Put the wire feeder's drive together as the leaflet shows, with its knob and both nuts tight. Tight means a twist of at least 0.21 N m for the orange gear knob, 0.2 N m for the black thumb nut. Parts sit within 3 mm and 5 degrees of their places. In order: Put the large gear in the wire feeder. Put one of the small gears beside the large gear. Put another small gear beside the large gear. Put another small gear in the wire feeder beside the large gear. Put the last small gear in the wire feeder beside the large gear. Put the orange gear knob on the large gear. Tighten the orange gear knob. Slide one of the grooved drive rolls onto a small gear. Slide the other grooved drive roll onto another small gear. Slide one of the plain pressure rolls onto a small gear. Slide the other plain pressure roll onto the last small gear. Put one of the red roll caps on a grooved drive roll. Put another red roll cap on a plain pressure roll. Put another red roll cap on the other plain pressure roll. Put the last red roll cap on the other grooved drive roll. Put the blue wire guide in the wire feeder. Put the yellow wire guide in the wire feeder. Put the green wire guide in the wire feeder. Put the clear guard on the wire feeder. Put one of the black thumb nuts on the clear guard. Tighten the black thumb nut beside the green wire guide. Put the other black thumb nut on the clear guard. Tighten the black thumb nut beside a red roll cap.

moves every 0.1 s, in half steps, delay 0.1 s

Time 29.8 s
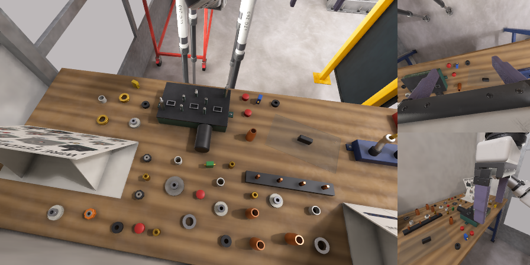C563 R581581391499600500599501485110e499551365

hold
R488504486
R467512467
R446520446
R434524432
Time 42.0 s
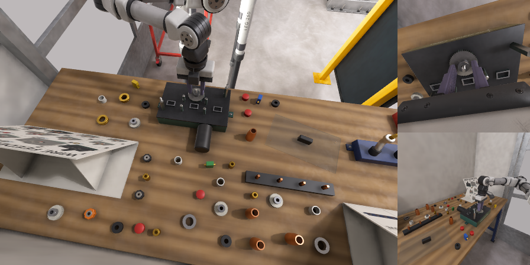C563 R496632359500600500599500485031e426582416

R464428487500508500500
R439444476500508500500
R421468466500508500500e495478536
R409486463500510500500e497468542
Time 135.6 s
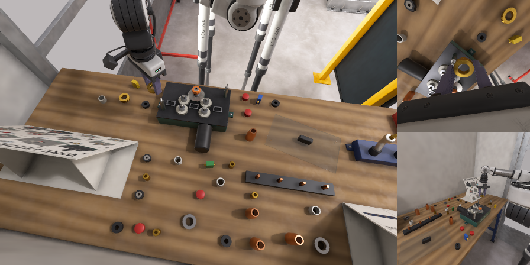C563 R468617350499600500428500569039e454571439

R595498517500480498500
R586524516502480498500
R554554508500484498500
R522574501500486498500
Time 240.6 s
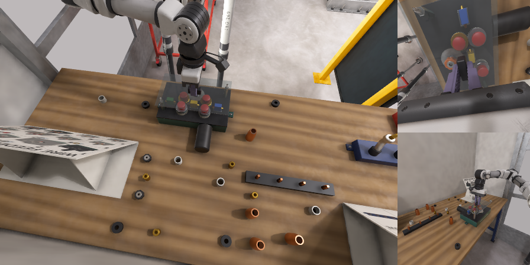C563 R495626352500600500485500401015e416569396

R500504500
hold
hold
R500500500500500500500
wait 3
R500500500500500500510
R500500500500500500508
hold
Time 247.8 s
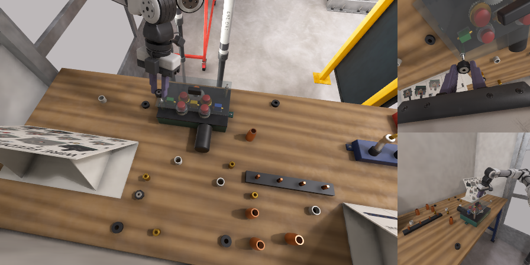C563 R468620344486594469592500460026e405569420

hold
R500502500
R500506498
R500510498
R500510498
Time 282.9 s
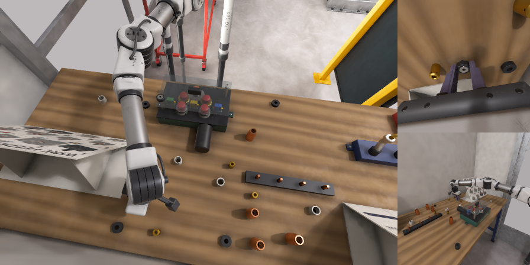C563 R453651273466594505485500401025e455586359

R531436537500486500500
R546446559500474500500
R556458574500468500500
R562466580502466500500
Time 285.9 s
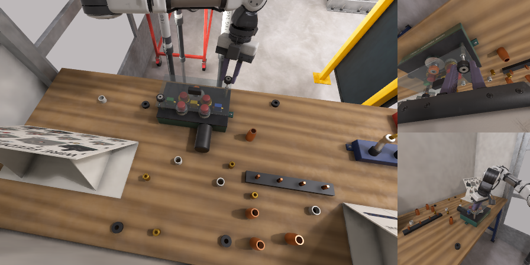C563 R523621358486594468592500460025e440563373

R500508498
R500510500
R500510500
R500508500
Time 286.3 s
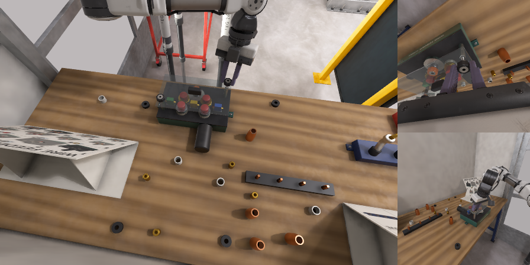C563 R523623358486594468592500460025e440564373

R500508500
R500510500
R500510500
hold
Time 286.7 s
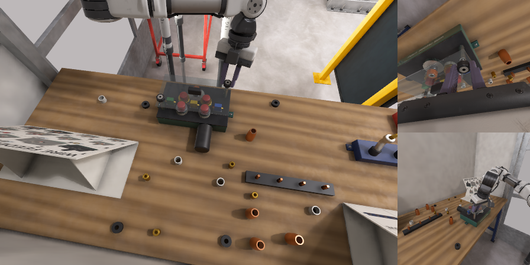C563 R523624358486594468592500460025e440565373

hold
R500500500
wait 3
R500500500500500500511
hold
hold
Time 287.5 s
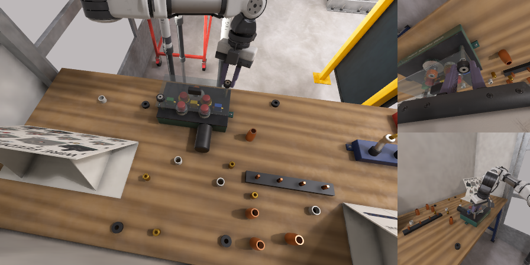C563 R523624358486594468592500460025e440565373

hold
hold
hold
R500502500504500498500
R500504498516500494500
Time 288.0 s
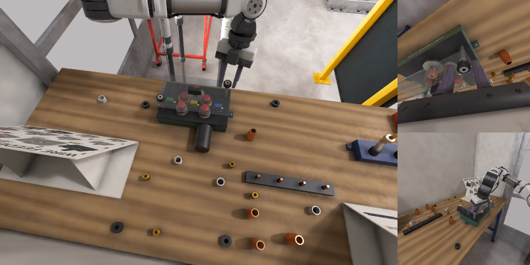C563 R523625358486594469592500460036e440565373

R498506498526500489500
R498506498528500487500
R500504500528500487500
R502502500528500487500
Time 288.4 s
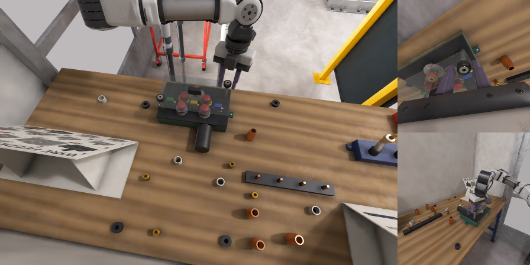C563 R522626358494599486592500460036e435573373

R500500500524500489500
R500500500514500494500
hold
hold
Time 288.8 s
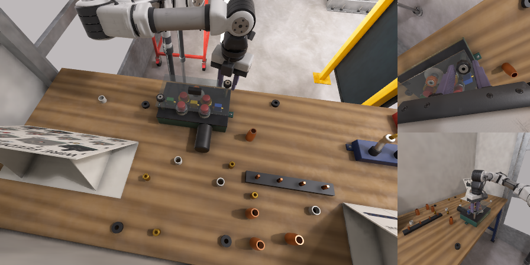C563 R523626358500600500591500460036e433577373

R500500500500500502479
hold
hold
hold
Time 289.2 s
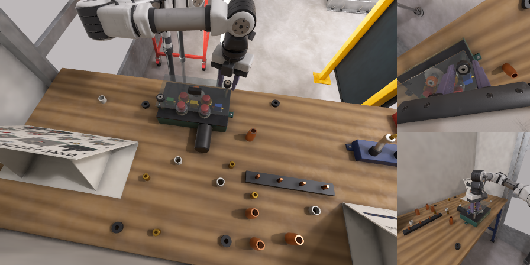C563 R523626358500600500592500460025e434577373

hold
hold
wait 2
R500500500500546500500
R500500500500592500500
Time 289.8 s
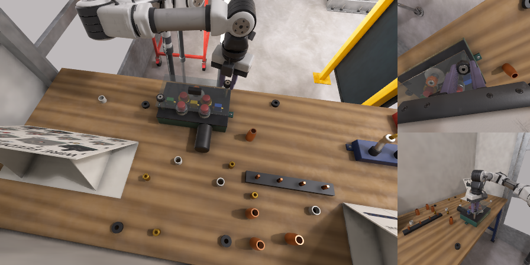C563 R523626358500600500590500456025e434577373

R500500500500608498500
R502500498500608498500
R502500498500608500500
R504500498500610500500
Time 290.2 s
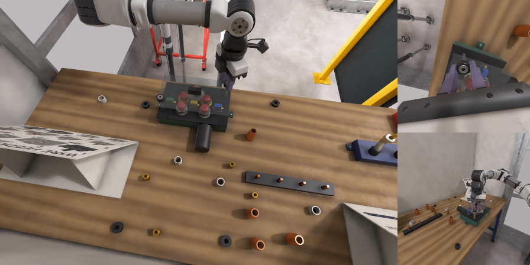C563 R522626358500600500531500405025e433569376

R504500496500610498500e502492502
R504500496500610498500e500500500
R504500494500610498500e500510496
R504500494500610498500e502504498
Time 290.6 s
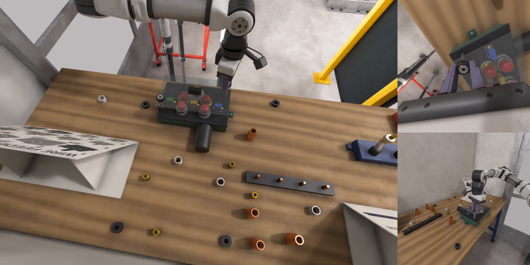C563 R522626359500600500451500413025e434565378

R502500492500610498500e500502500
R502500492500610498500e500500500
R502500492500610498500e500496502
R502500490500610498500e500506498
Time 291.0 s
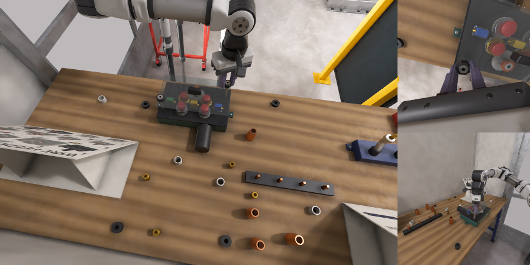C563 R523626359500600500403500476025e434565377

R500500490500610500500e498502500
R498500490498610500500e498508498
R498500490498612500500e500496502
R498500490498612500500e498502500
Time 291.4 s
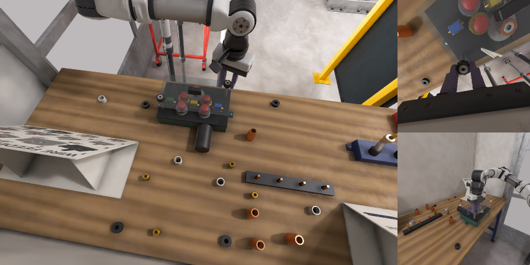C563 R523626359500600501422500563025e434565377

R496500492498610500500e498496504
R496500492500602500511e500480510
R494500492500564500500
R494500494498524500500
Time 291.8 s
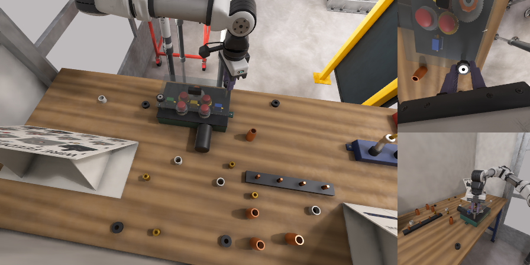C563 R523626359500600501477500597025e434563378

hold
hold
hold
hold
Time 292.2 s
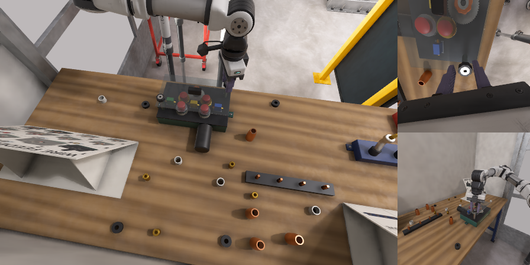C563 R523626358500600500481500598036e434562379

R500502500500456502500
R500500500500412502500
R500500500500396500500
R500500500500396500500e496544484
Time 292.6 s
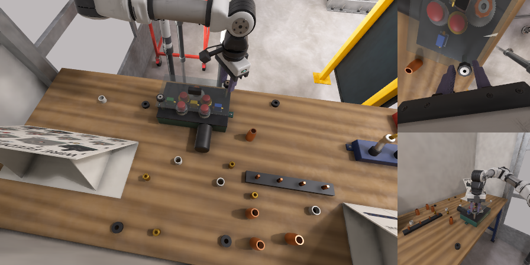C563 R523626358500600500435500576036e434567377

R500500500500396500500
R500500500500396500500
R500500500498396500500
R500500500498396500500
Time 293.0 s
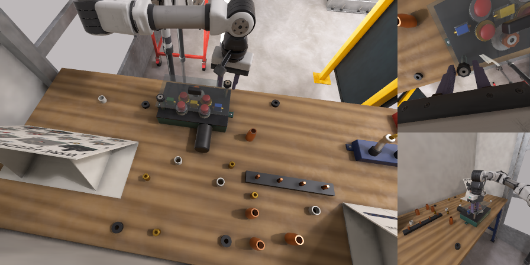C563 R523626358500600500400500508036e433576374

R500502500498396502500e504536488
R500500498500396502500
R500500500500396500500e500502500
R500500500500396500500
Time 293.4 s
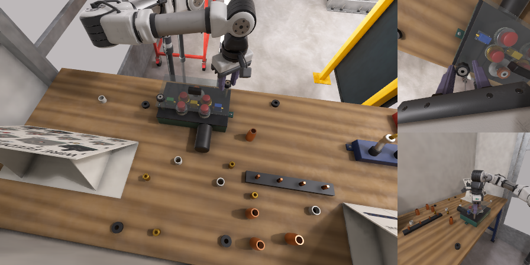C563 R523626358500600500424500436036e434581372

R498500500500394500500e500504500
R500500500500394500500e498488504
R500500500498396500500
R500500500498396500500e500510498
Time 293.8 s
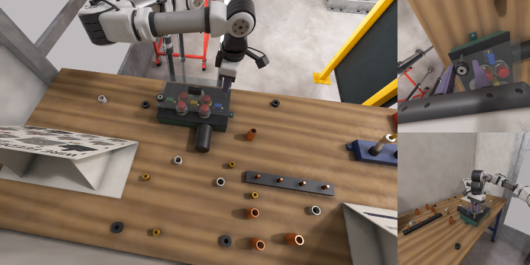C563 R523626358500600500492500400036e434580372

R500502500500396500500e500494502
R500500500500396500500
R500498500500396500500e500508498
R500500500500396500500e500492502
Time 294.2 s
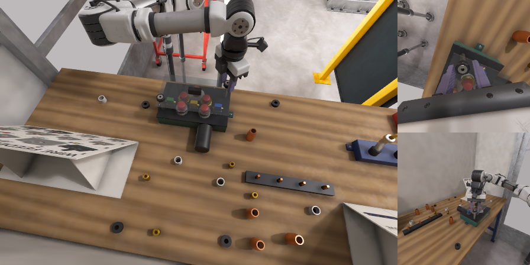C563 R523626358500600500557500418036e434581372

R500500500498396502500
R500500500498394502500e502508496
R500502500500394500500e500494502
R500500500500396500500
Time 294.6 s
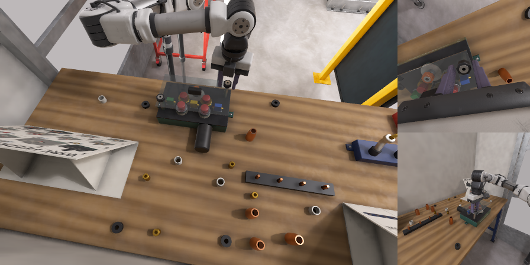C563 R523626358500600500600500492036e434580372

R500500500500396500500e502508498
R500500500500396500500e500494502
R500500500498396500500
R500500500498402500500
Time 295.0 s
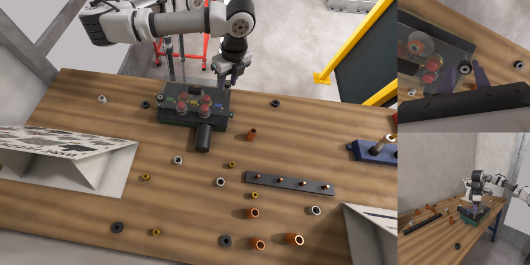C563 R523626358500600500576500565036e434581372

R500500500500438502500
hold
R500500500500498500500
R500500500500500500479
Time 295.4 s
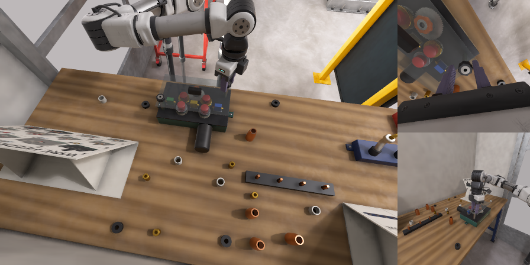C563 R523626358500600500556500583036e434584371

R500500500500500500500
hold
hold
hold
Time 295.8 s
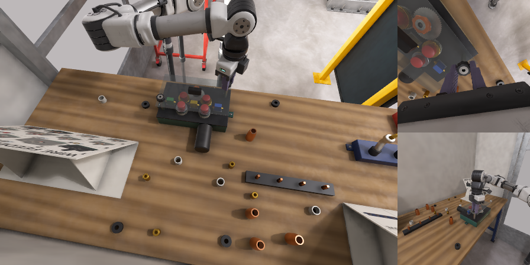C563 R523626359500600500556500583025e435584371

hold
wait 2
R496500496500544500500
R496500496500588500500
R496500496500606500500
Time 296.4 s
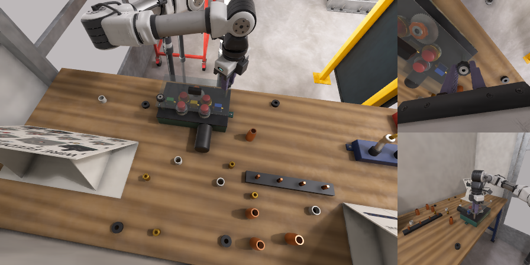C563 R523626359500600500572500569025e434583372

R498500496500606500500
R498500496500606500500
R498500496500608500500
R498500496500608500500e498454516
